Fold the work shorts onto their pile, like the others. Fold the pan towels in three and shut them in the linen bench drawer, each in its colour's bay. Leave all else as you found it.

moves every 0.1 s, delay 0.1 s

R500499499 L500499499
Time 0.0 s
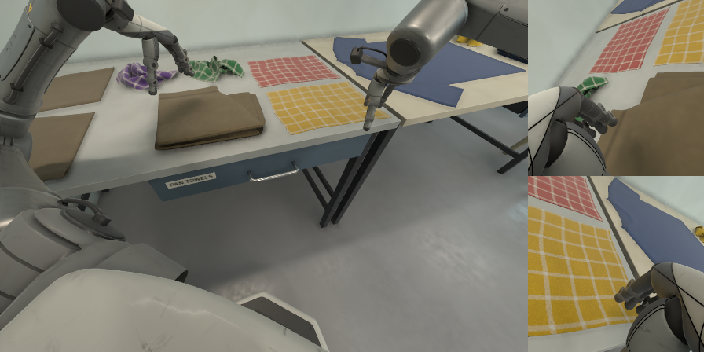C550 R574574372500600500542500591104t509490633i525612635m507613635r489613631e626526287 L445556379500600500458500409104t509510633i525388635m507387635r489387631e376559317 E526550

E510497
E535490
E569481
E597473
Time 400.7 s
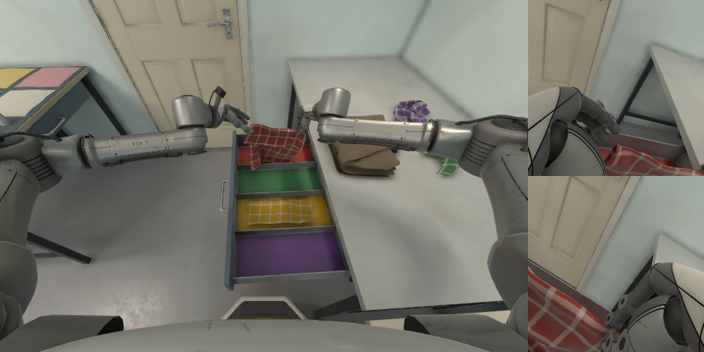C551 R538624405486599507488491599000t517544634i525557636m506554637r488551631e618564320 L488607394576563514533481407072t512492634i524401635m506406636r489406631e385570310 E500552

Rt502521492 L495497498i502505501
Rt502521492 L496498499
Rt502521491 L496498499i500503500
Rt502521491 L497498499
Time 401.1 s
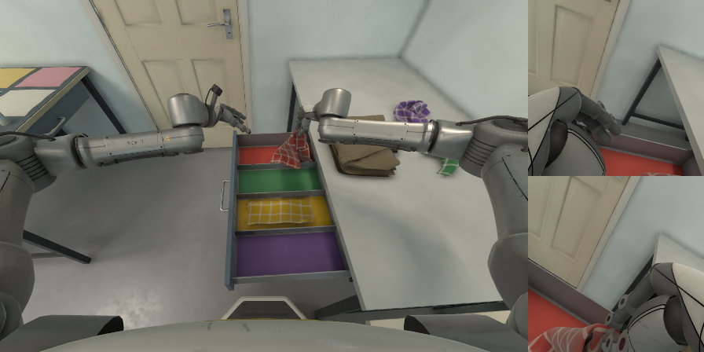C551 R538624405486599507488491599000t517544634i525557636m506554637r488551631e618564320 L486606393575564516535481409070t512492634i525405636m506406636r489406631e384569310 E500552

Rt502521491 L498498499
Rt502521492
Rt502521492
Rt502521491
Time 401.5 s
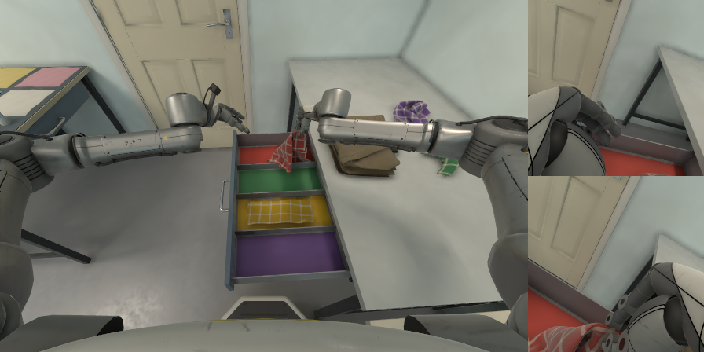C551 R538624405486599507488491599000t517544634i525557636m506554637r488551631e618564320 L485606393575564516536480409069t512492634i525406636m506406636r489406631e384568309 E500552

Rt502521491
Rt502521491
Rt502521492
Rt502521492
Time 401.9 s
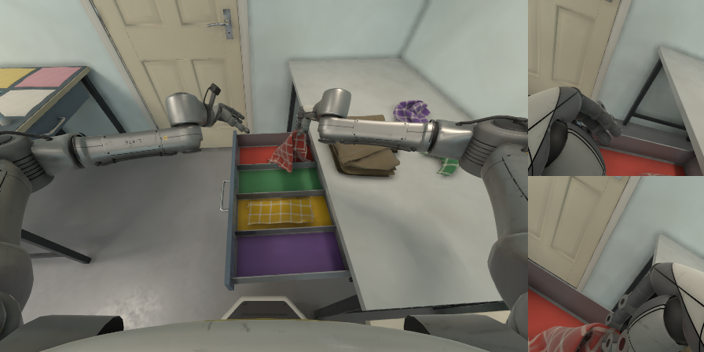C551 R538624405486599507488491599000t517544634i525557636m506554637r488551631e618564320 L485606393575564516536480409069t512492634i525406636m506406636r489406631e384568309 E500552

Rt502521491
Rt502521491
Rt502521491
Rt502521491
Rt502521492
R500496499t502521492e498493503
R499493499499501499500t502521492e496493504
R498488498499502498500t502521491e495492505
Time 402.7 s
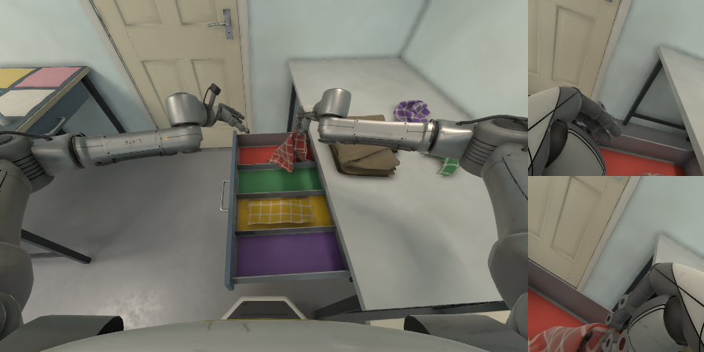C551 R538623405486599507488491599000t517544634i525557636m506554637r488551631e618563321 L485606393575564516536480409069t512492634i525406636m506406636r489406631e384568309 E500552

R497486497498502497500t502521491
R497483498498502496500t502521491
R497481498498503496500t502521491
R496480498498503496500t502521492
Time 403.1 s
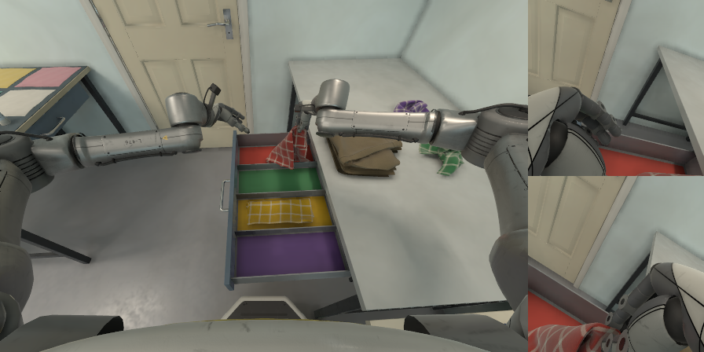C551 R537617405490599505491494599000t517544634i525557636m506554637r488551631e615557323 L485606393575564516536480409069t512492634i525406636m506406636r489406631e384568309 E500552

R496480498498503496500t502521492
R496480497497503496500t502521492
R496480497497503496500t502521491
R496480497498503496500t502521491
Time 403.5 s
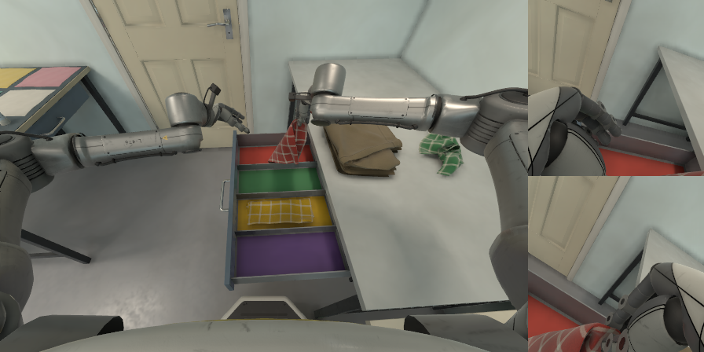C551 R536609404496600502496498600000t517544634i525557636m506554637r488551631e612551326 L485606393575564516536480409069t512492634i525406636m506406636r489406631e384568309 E500552

R495480498498503495500t502521491
R495481498497504495500t502521492e485483509 Le502502501
R495481498497504495500t502521492 Le501499501
R495481498497504495500t502521492
